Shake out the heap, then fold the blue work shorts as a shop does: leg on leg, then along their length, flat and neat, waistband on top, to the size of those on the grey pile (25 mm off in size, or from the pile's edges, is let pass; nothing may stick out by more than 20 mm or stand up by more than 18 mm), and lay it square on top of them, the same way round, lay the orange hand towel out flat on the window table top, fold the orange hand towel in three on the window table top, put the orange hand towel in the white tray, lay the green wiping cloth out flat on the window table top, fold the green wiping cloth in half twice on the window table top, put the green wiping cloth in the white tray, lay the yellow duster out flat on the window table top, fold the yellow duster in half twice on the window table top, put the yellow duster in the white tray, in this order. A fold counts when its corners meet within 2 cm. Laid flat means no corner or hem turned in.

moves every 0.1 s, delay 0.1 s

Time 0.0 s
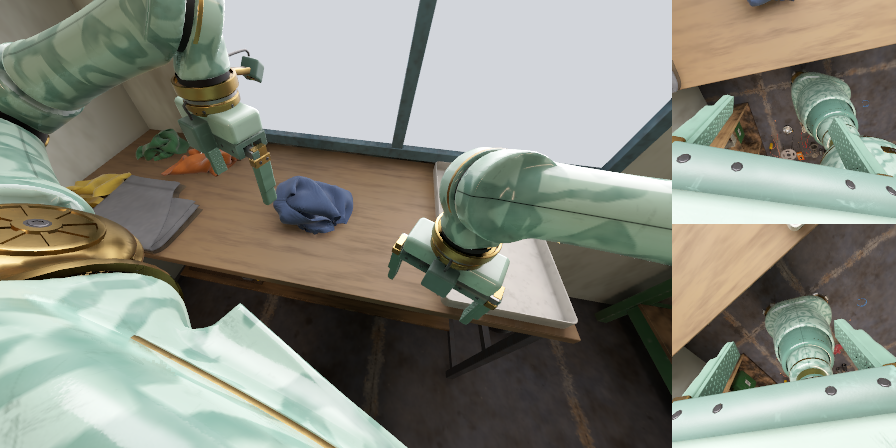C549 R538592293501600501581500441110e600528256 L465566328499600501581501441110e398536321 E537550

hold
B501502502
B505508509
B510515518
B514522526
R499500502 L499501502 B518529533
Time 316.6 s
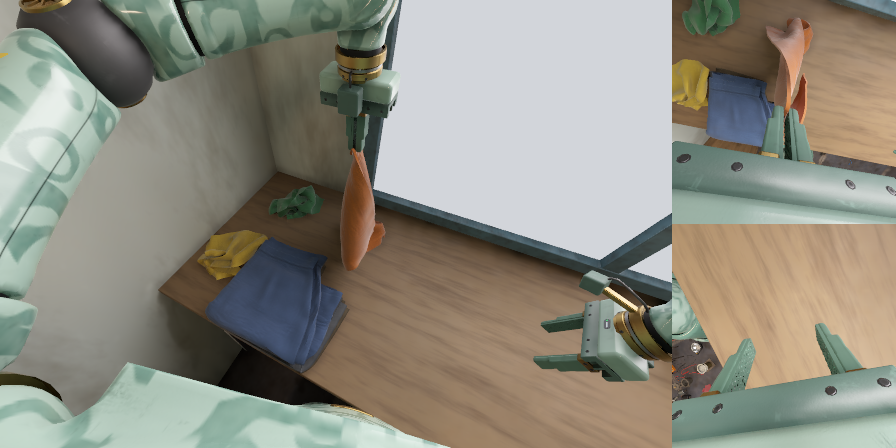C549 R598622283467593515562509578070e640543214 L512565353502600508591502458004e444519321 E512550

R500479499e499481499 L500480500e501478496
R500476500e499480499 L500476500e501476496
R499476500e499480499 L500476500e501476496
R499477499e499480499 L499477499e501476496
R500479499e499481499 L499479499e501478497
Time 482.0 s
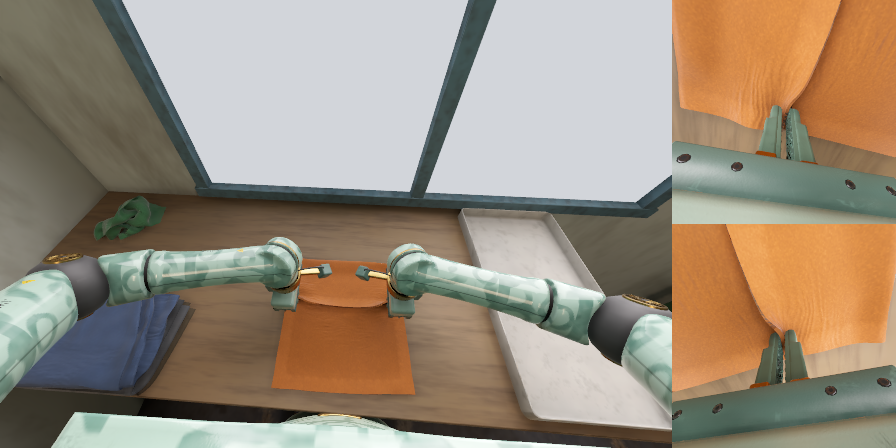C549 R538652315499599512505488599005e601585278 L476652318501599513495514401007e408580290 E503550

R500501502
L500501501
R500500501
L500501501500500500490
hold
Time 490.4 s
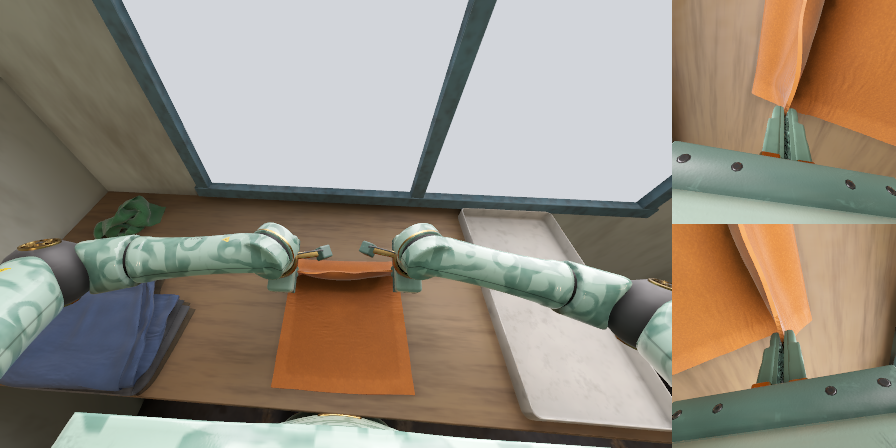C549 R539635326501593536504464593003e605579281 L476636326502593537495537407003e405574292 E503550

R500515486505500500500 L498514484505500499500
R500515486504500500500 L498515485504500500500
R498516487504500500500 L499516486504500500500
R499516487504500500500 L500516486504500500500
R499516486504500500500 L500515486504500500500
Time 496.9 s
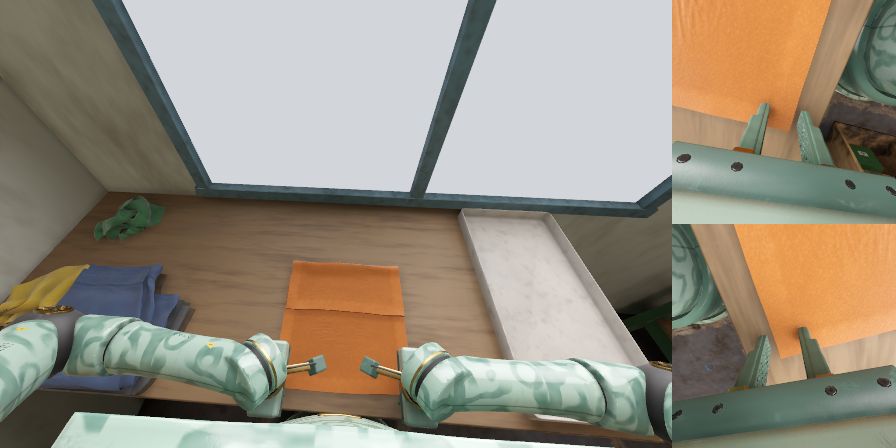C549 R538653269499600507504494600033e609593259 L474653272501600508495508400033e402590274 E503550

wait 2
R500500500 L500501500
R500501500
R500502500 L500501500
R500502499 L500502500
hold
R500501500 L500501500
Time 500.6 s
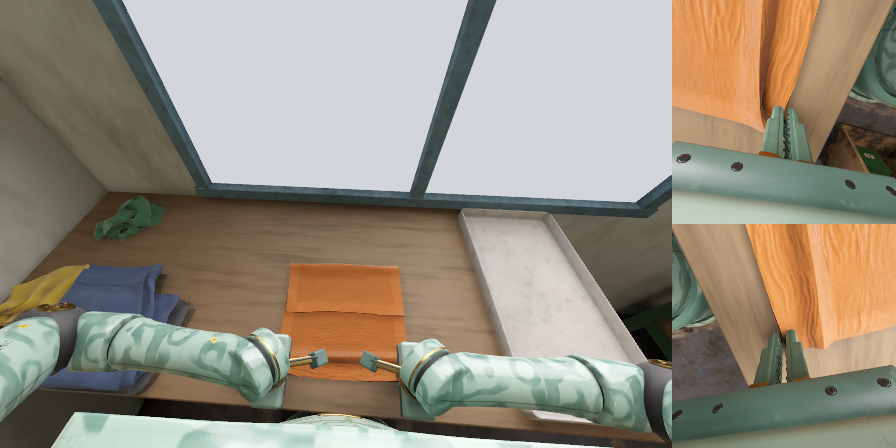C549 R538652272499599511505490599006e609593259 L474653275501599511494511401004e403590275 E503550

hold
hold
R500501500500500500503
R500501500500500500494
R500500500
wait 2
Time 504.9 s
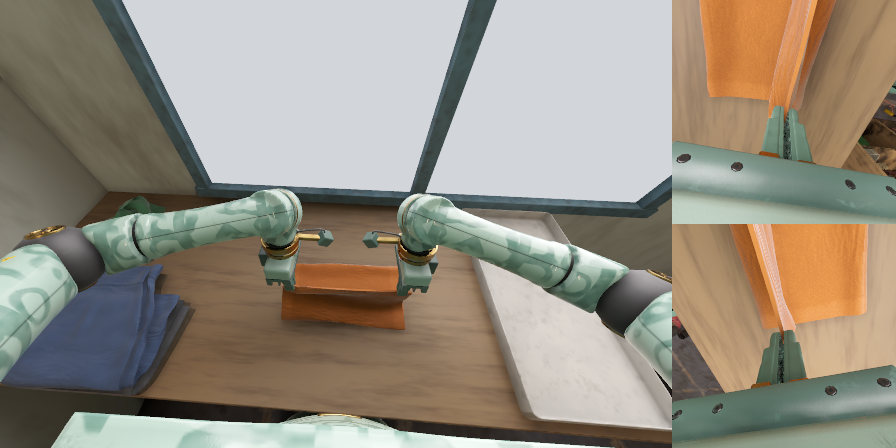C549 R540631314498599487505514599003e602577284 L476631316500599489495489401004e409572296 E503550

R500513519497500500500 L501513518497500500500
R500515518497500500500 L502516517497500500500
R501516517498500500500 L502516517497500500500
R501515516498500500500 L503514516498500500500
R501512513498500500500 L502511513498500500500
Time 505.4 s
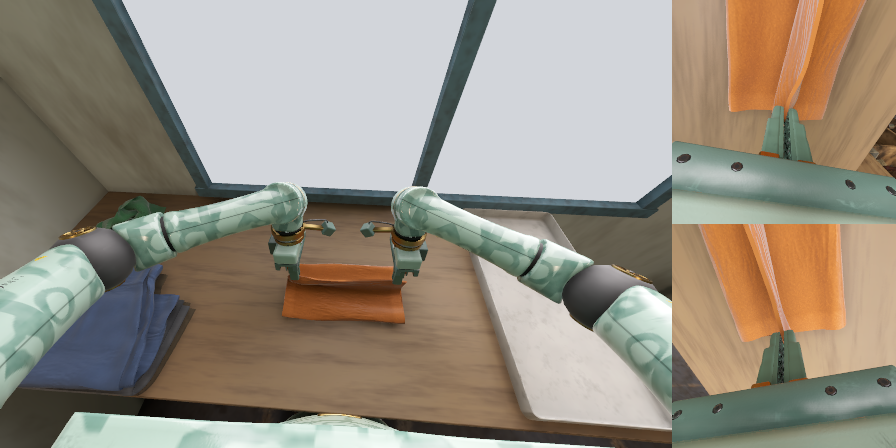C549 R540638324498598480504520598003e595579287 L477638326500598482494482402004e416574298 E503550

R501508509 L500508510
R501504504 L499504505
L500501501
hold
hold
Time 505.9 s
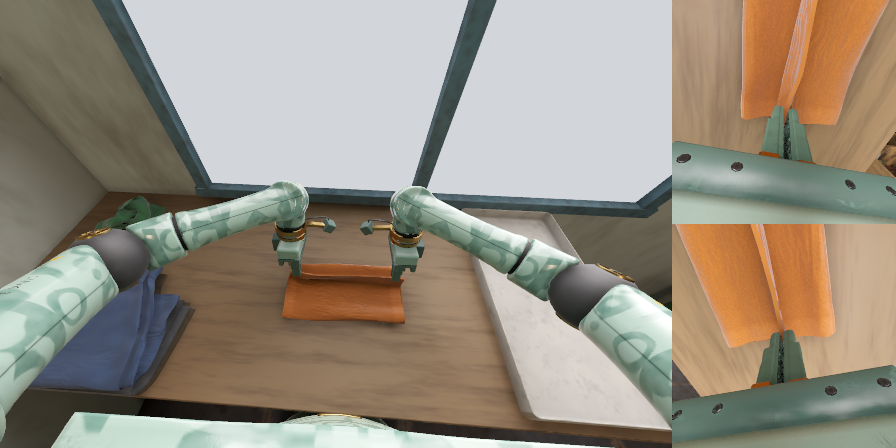C549 R540641327498598479504521598003e591581288 L477641330500598481495481402004e420576298 E503550

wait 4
R500499500499500500500
R500497501 L500497500
R500495502 L500494501499500500500
R500492503 L499491502
R500489504499500501500 L499489503499500500500e501497502
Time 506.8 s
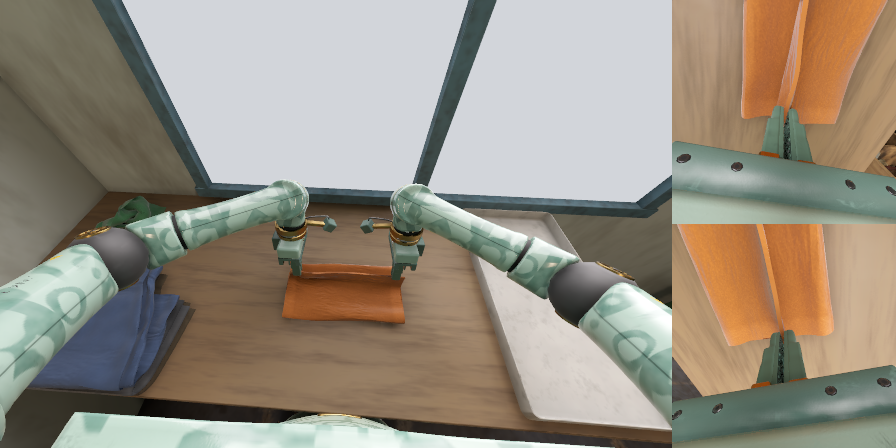C549 R541640328498598478504522598003e591580288 L477640330500598480495480402004e420575299 E503550

R500487505 L500488503
R500487505498500500500 L501489502498500501500
R500488505 L500489501
R501488505 L499488501499500500500
R501489505499500500500 L498489502499500500500
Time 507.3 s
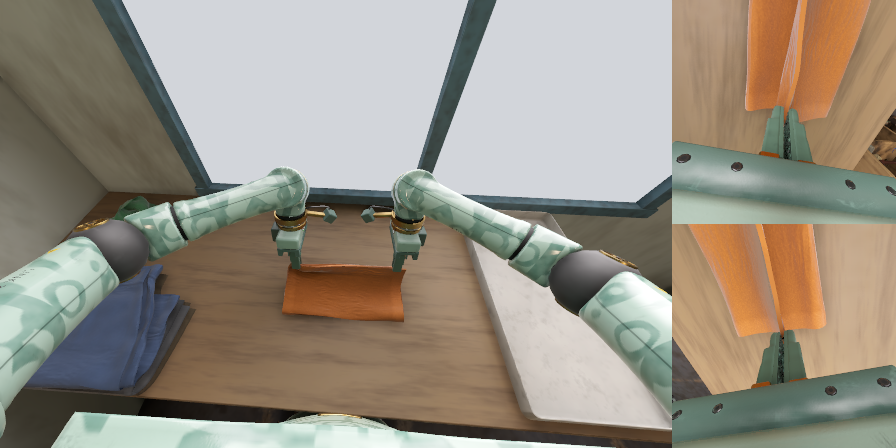C549 R541634330498597476504524597003e590576291 L477635331499598478495478403004e421573300 E503550

R501492505 L499492503498500500500
R501498507498500500500 L499498505498500500500
R501504508 L500503507498500500500
R500507508498500500500 L500507508498500500500
R500508508498500500500 L500509508
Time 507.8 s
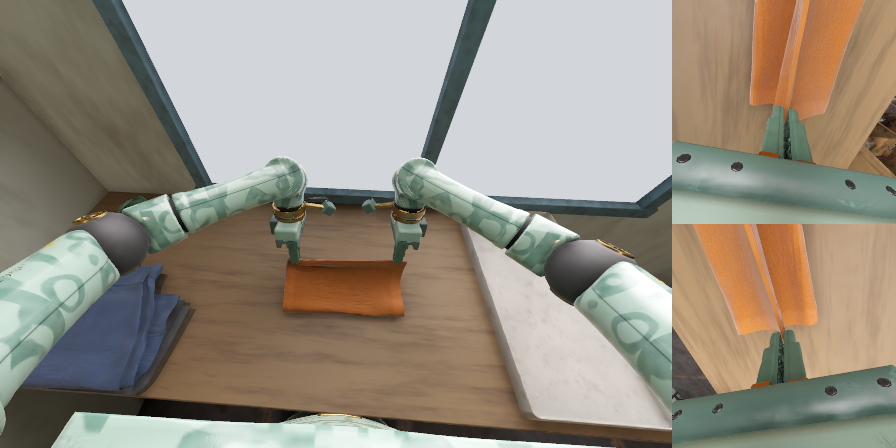C549 R541632334497596474504526596003e588574293 L477632334500597475494475403004e422571302 E503550

R501509508 L500510508499500500500
R501510507 L500511507
R501512505 L500510506
R501512503 L499509505
R500509502 L500507504
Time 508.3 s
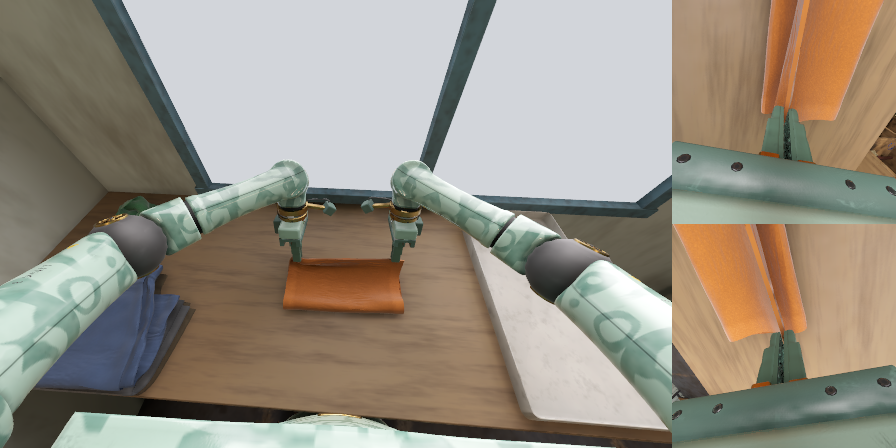C549 R541638338497596472504528596003e582575294 L477638338500596473495473404004e428573302 E503550

R500505502 L500506502
R501502502
hold
hold
hold
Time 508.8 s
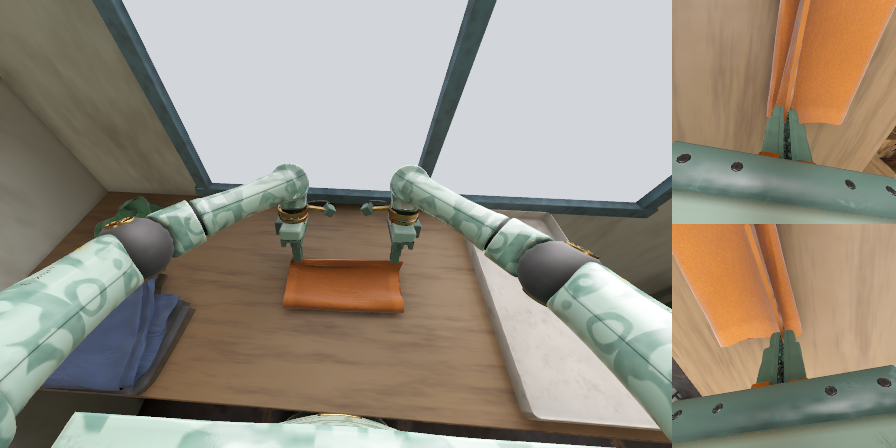C549 R541640339497596472504528596003e580576294 L477640339500596474495474404004e429574302 E503550

R500500499
R500499498 L500498498
R500497497 L500496496
R500493495 L500494494501500501500
R499490493501500500500 L499492492
R499488492 L499490491501500500500
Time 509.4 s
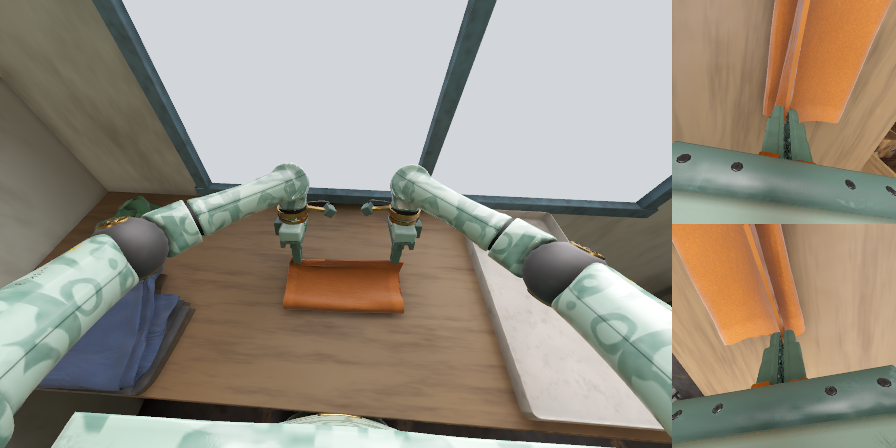C549 R541639338497596473504527596003e582576294 L477638337499597475495475403004e428573302 E503550

R499488490501500500500e511501496 L499489490
R499487490 L499490489501500500500
R499488490501500500500 L499490490
R499489490 L499491489501500500500
R500490489501500500500 L499493488501500500500
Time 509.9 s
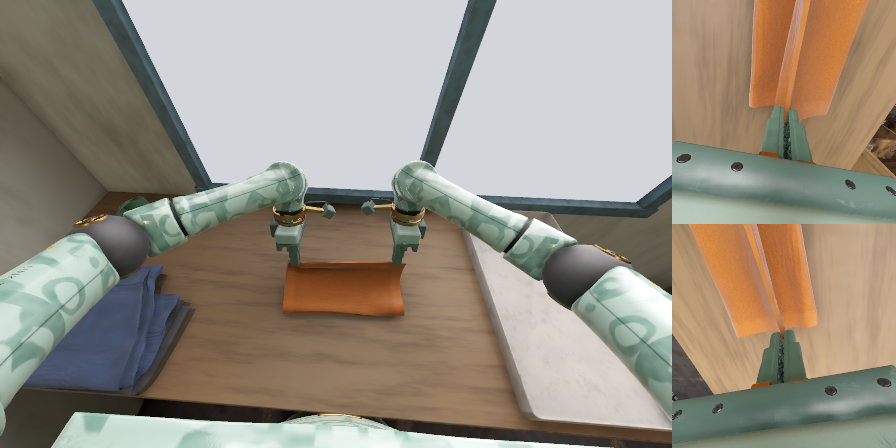C549 R541632333497597476505525597003e588576292 L477633332499597477495477403004e422572301 E503550

R499491488502500499500 L499494487501500500500
R498492488 L499494487501500500500
R499494491501500500500 L499496489501500500500
R500498496 L500501494
R500504501499500500500 L501505500499500500500
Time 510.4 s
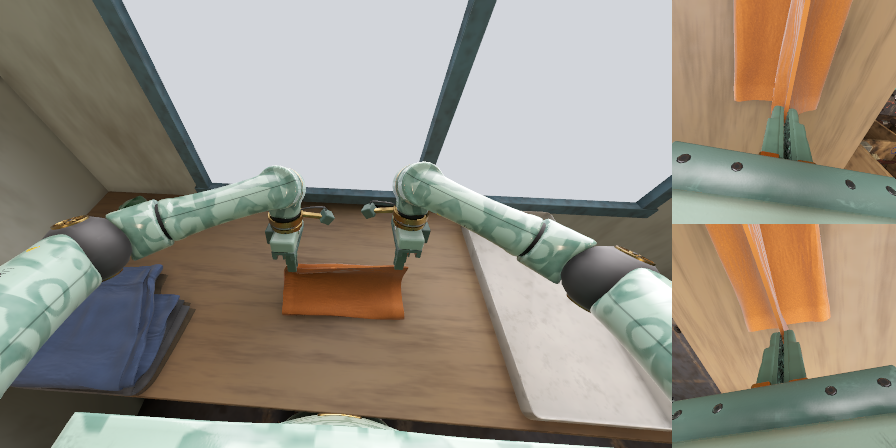C549 R540628328498598478505522597003e593574291 L476631326500598480495480402004e416571300 E503550

R500508506498500500500 L502507506498500500500
R501510508498500500500 L501509508
R502511509498500500500 L500510508499500500500
R501511509 L501510507499500500500
R501512508499500500500 L500510507498500500500
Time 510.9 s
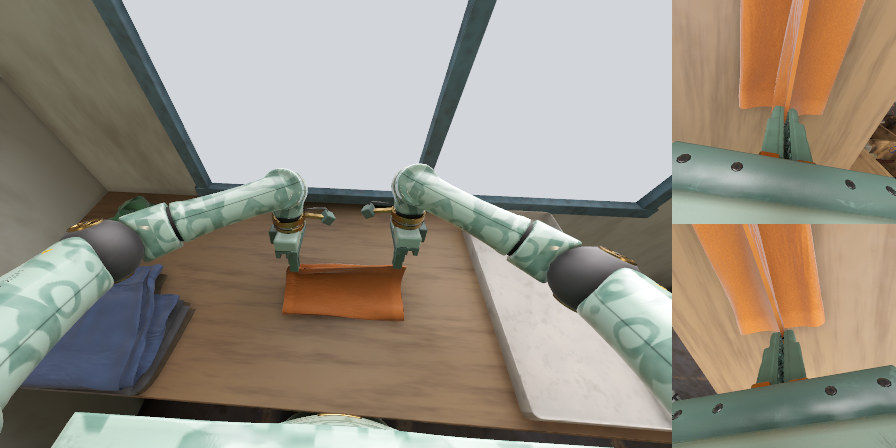C549 R541633331498597474505526597003e590576292 L477635330500597477495477403004e419573300 E503550

R500512508499500500500 L500510507
R501511508499500500500 L500510507499500500500
R501509507499500500500 L500508506499500500500
R501508505 L500506505
R500505503 L499504503
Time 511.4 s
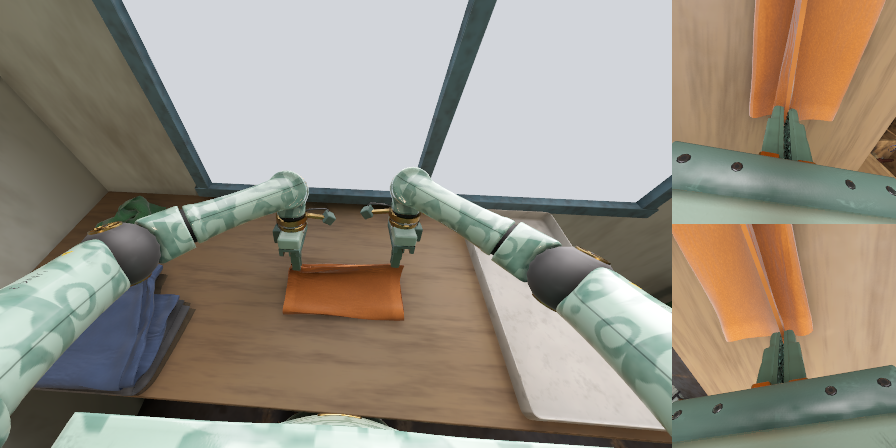C549 R541639335497596472505528596003e584577293 L477640333500597474495474404004e425575300 E503550

R500501501500500500500
hold
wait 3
R500501501 L499501500
R500503503 L499503502
R500506505 L500505504
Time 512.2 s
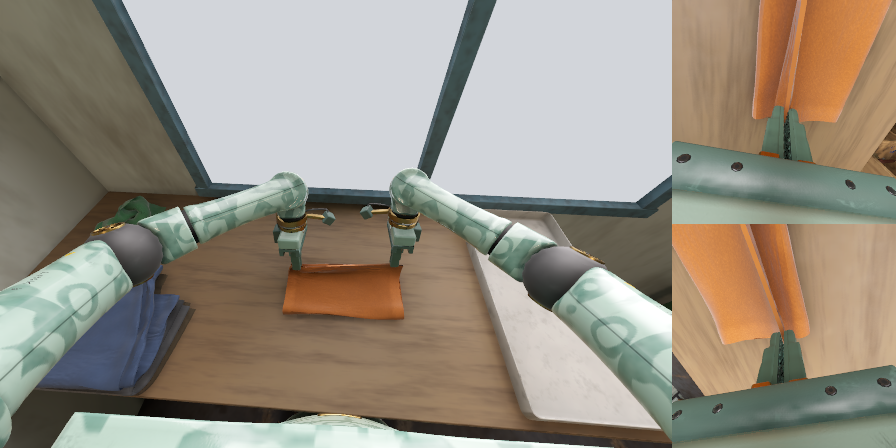C549 R541640336497596472505528596003e582578293 L477642334500597474495474404004e425575300 E503550

R501508507 L500506506
R502509507 L499507506500500501500
R502509507 L499506505
R502507505 L500505504
R502505503 L499503503
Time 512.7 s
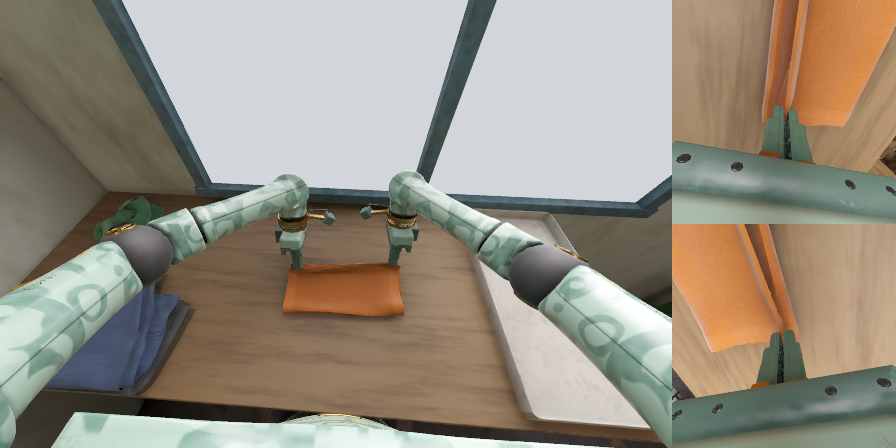C549 R541645340497596472505529596003e577578294 L477645337499596474495474404004e429576300 E503550

L499502502
hold
hold
R501500500
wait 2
R501499500500500500514 L499499501
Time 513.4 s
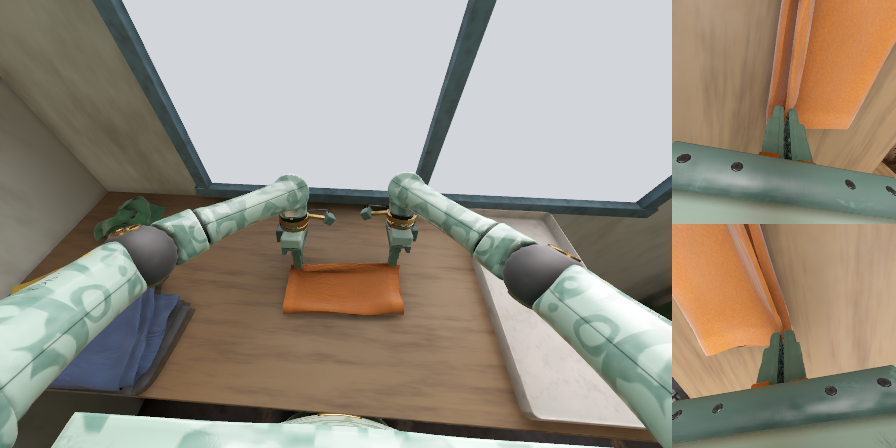C549 R541646341497596472505528596003e576578294 L477646338500597474495474404004e430576301 E503550

R501499500500500500507 L499499502500500500514
R500499499 L500499502500500500507
R498499498500500500507 L501499502500500500511
R498499497 L501499502
R499498498500500500509 L500499503500500500506
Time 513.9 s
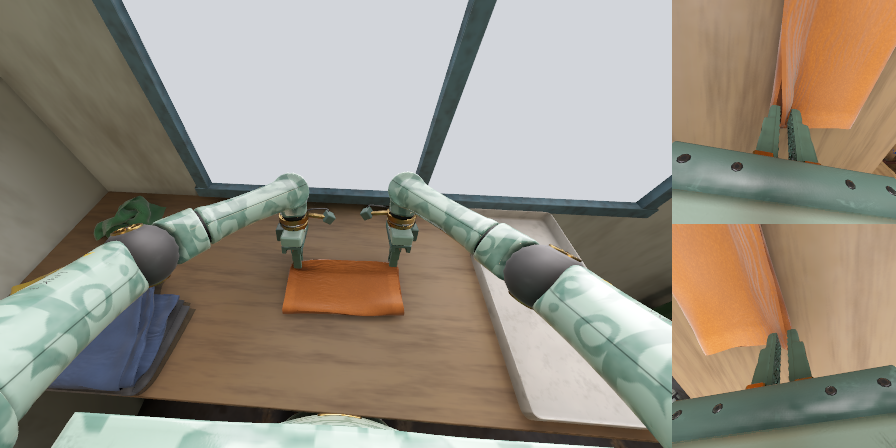C549 R541646340497596472505528596014e576578294 L477646339500596474495474404017e431576301 E503550

R500498500501500500500 L499499505
R501499504502500500504 L500499506502500500504
R501499508503500499500 L501499509503500500500
R500498511504500499506 L501498512504500500505
R500495512505500500500 L501496512505500500500
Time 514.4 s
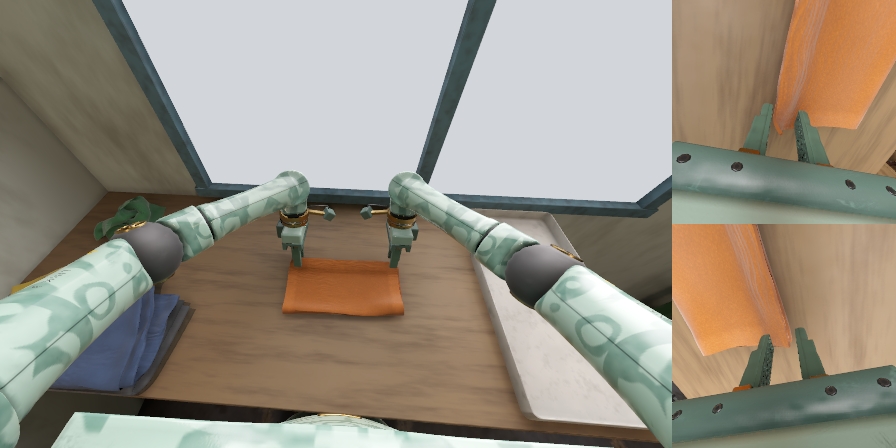C549 R541646342497597474505526596027e576578294 L477646342500597476495476403027e433575302 E503550

R500492511505500500507 L500493510506500500508
R500488506506500500500 L500488506506500500500
R500484501506500499507 L500485501506500499507
R501485493504500500500 L500486493
R501489487502500500503 L499490486502500500503
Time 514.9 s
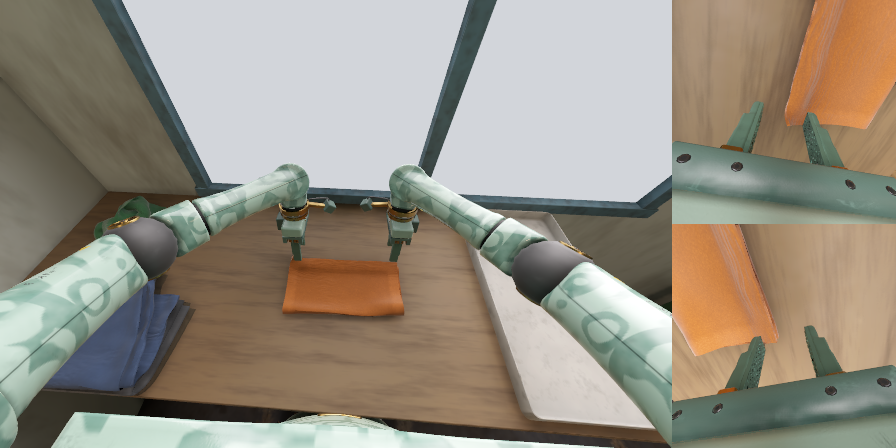C549 R541641346498599484505516599047e579576295 L477641346500599485495486401047e430574302 E503550

R500494485 L499493485
R499496488 L499495488
R499498493 L499497494
hold
L500499499
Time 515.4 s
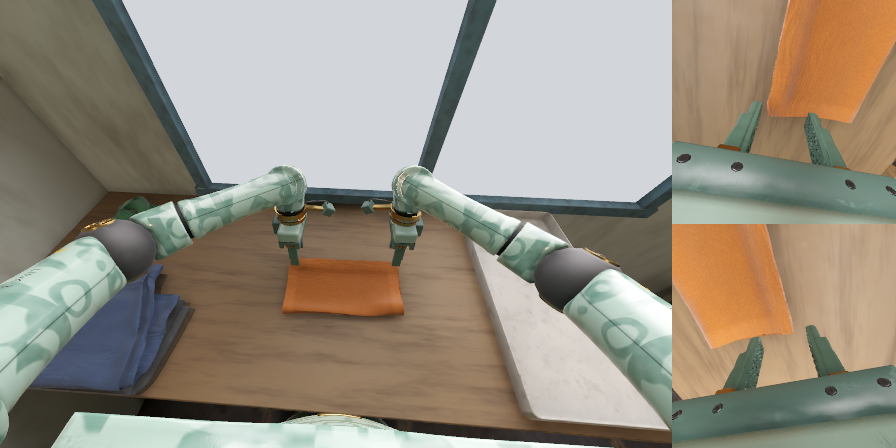C549 R541637341498599486505514599050e586577292 L476638341500599488495488401050e423573301 E503550

hold
hold
hold
hold
R503497498501500500500 L497497498501500500500
R506494496503500500500 L493494496503500500500
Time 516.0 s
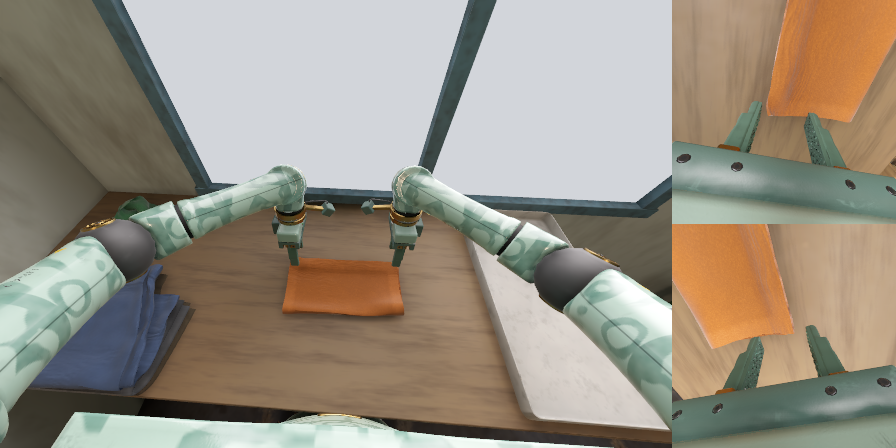C549 R541637340498599486505514599050e586577292 L476637340500599487495487401050e423573301 E503550

R511491494504500500500 L486490494505500499500
R515488492506500500500 L481487492505500499500
R516486491506500499500 L478486492506500500500
R515486491506500499500 L478487493506500500500
R512489493504500500500 L483490494504500500500
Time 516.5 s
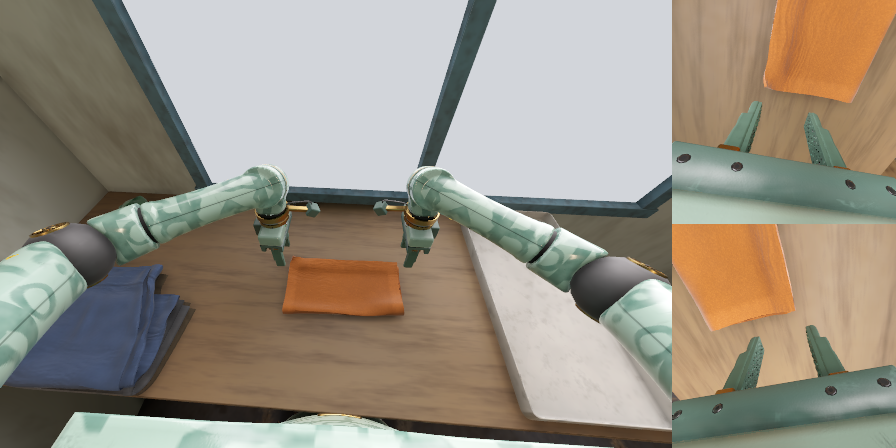C549 R548632337499600496505505600050e596576288 L468632337501600497495497400050e411571297 E503550

R508492495503500500500 L488493495503500500500
R505496498 L494496497
hold
hold
hold
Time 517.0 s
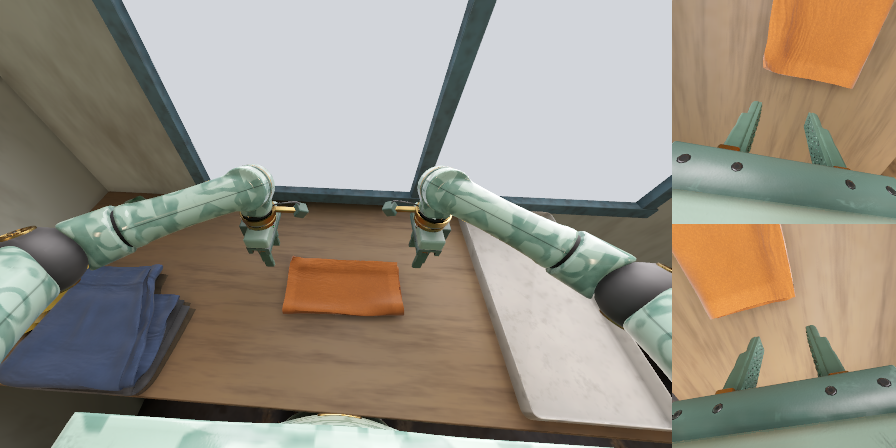C549 R551629335499600500505501600050e602575285 L463629336501600501495501400050e404570294 E503550

L503502501498500500503
L507504503496500500493
L511508507493500500500
L513511509491500501493
L514513509490500501500
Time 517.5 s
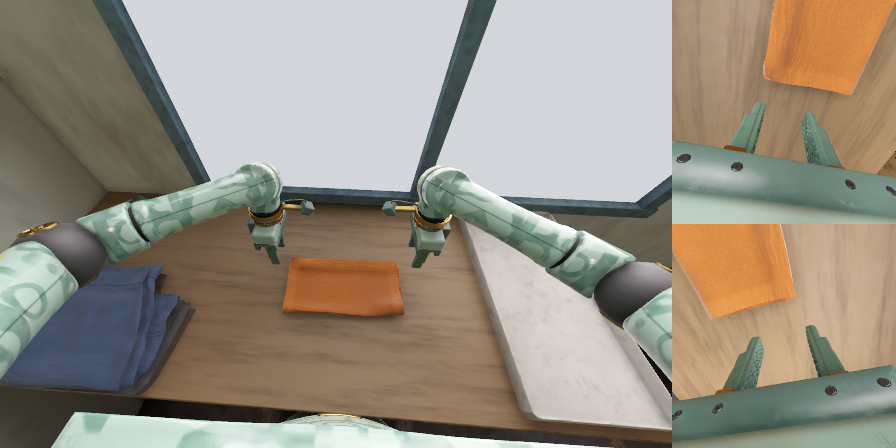C549 R551629336499600499505501600050e602575285 L467632338501600493495493400039e409570296 E503550

L513514508490500501497
L512514507491501500500
L511514506493500500500
L508515504496500500500
L506515501498500500500
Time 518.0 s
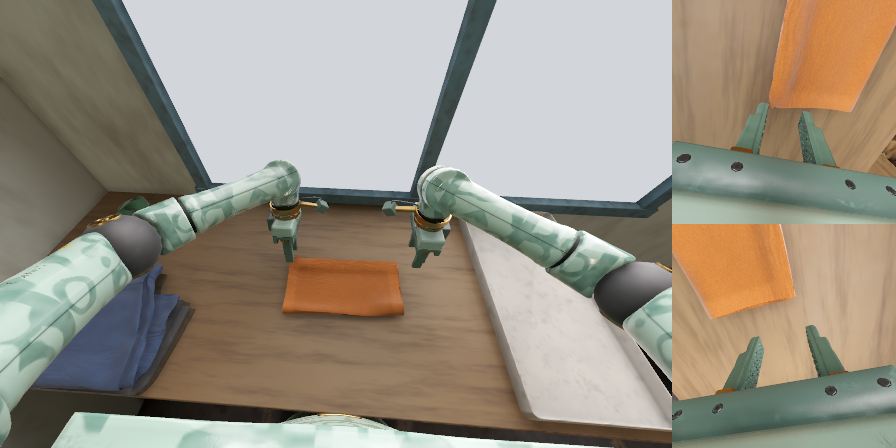C549 R551629336499600499505501600050e602575285 L473640342500597476495476403036e426572302 E503550

L503515501499500500500
L501514501499500500500
L501511501
L500507500500500501500
hold
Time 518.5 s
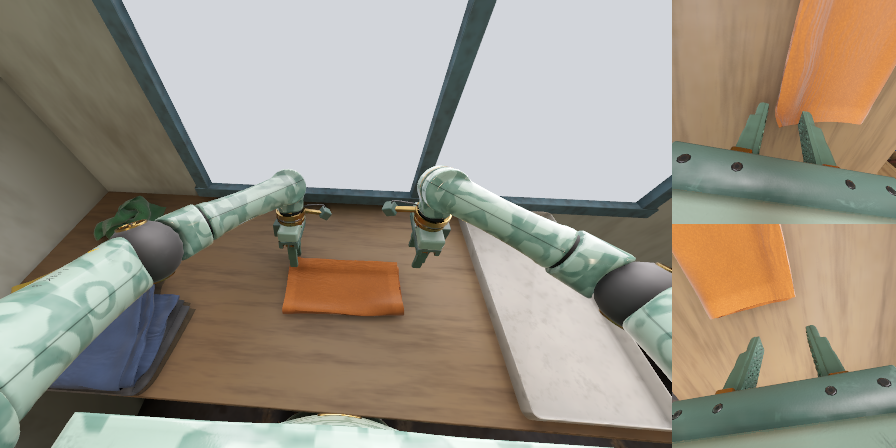C549 R551629336499600499505501600050e602575285 L474647342500596474495474404036e433575302 E503550

L500500499500500500500
hold
hold
L500500500500500500486
hold
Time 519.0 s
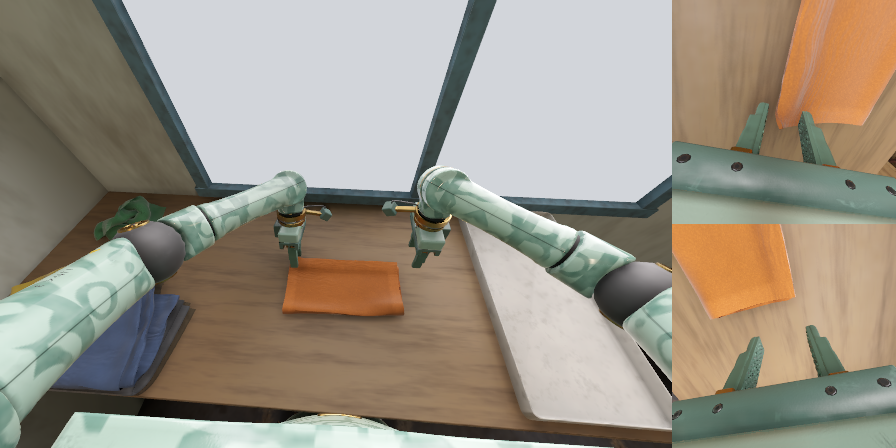C549 R551629336499600499505501600050e602575285 L474647342499596473495473404036e433575302 E503550

hold
L500499499
L500499499500500500490
L500499499500500500490
L500500500500500500497
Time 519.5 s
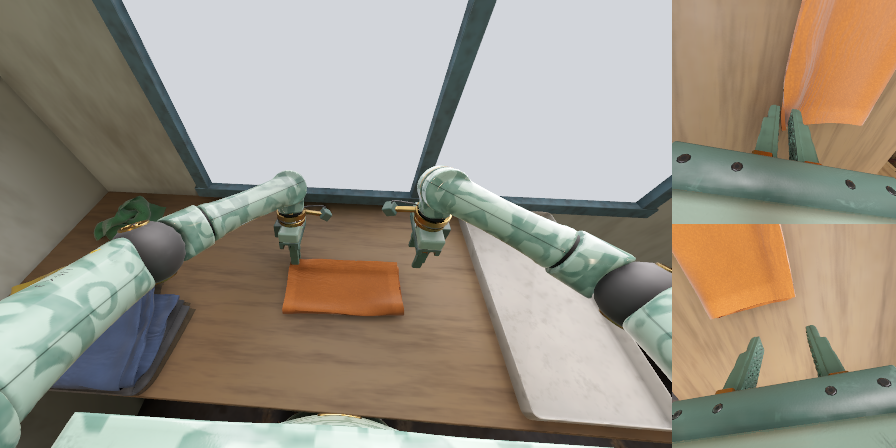C549 R551629336499600499505501600050e602575285 L474647342499596473495473404012e433575302 E503550

L500500500
hold
hold
L500499499500500500497
hold
L500500500500500500504
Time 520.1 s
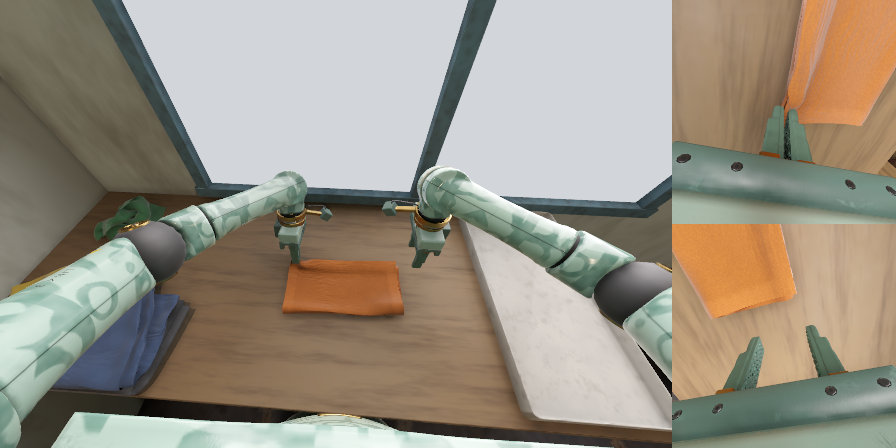C549 R551629336499600499505501600050e602575285 L474647342499596473495473404003e434575302 E503550

hold
L500499500500500500495
hold
hold
hold
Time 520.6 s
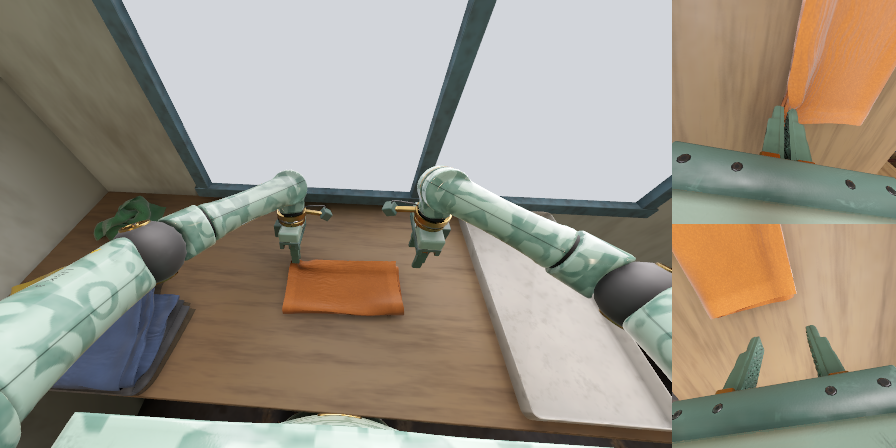C549 R551629336499600499505501600050e602575285 L474647342499596473495473404003e434575302 E503550

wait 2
L500497498
L501493496
L501489494
L502486492
L503485491
L503485491500500500500
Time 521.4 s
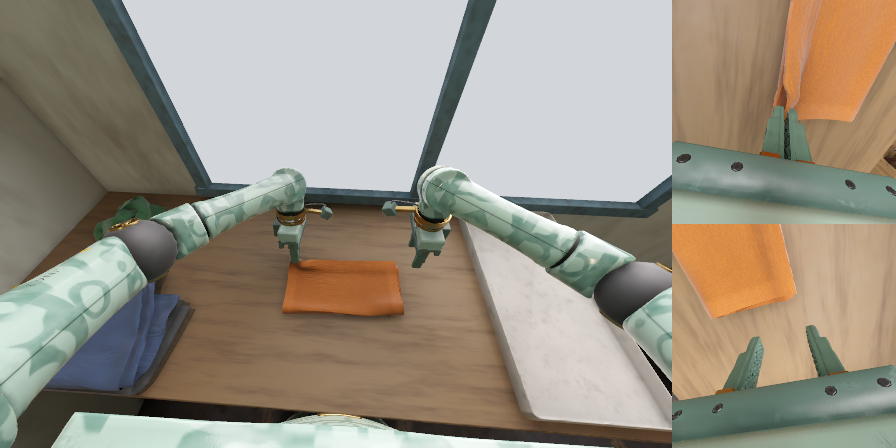C549 R551629336499600499505501600050e602575285 L475643340499596474495474404003e430574302 E503550

L503486490
L503487489500500500500
L503488488501500500500
L504488488
L504488488
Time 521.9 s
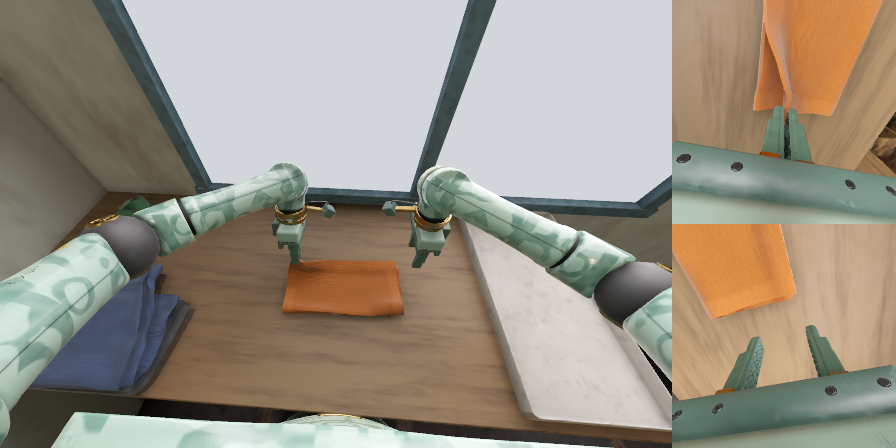C549 R551629336499600499505501600050e602575285 L477636335499597475495475403003e424572302 E503550

L503489487501500500500
L503489487
L502490486
L502494485500500500500
L501499485
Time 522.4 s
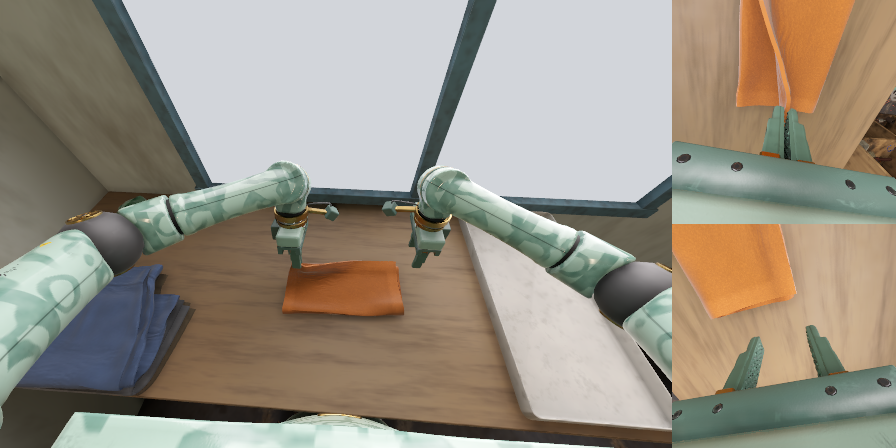C549 R551629336499600499505501600050e602575285 L479630328499597477495477403003e420570301 E503550

L499504491498500500500
L498508499497500500500
L497510506496500500500
L496511510496500500500
L495511511497500500500
